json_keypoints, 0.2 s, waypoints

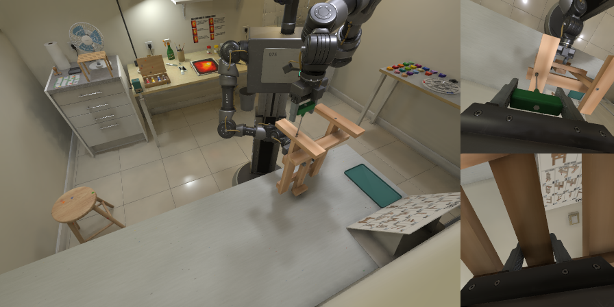R 480 115 251, 83 55 2, -55 83 0, 48. L 535 10 550, 0 1 -100, -58 81 1, 75. Base. Camera 1135 -186 975, -69 -6 -73, -7 100 -2
{"right": {"points": [380.2, 48.6, 249.0, 498.9, 87.0, 250.8, 461.3, 143.3, 251.0]}, "left": {"points": [534.8, 8.7, 670.3, 506.9, 48.3, 550.7, 562.4, -28.7, 549.9]}, "base": [0.0, 0.0, 0.000]}

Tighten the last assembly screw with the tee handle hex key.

{"right": {"points": [380.5, 47.8, 245.8, 496.1, 90.9, 246.2, 463.8, 138.8, 246.1]}, "left": {"points": [534.7, 9.1, 673.1, 509.5, 44.7, 553.5, 559.8, -24.2, 552.8]}}
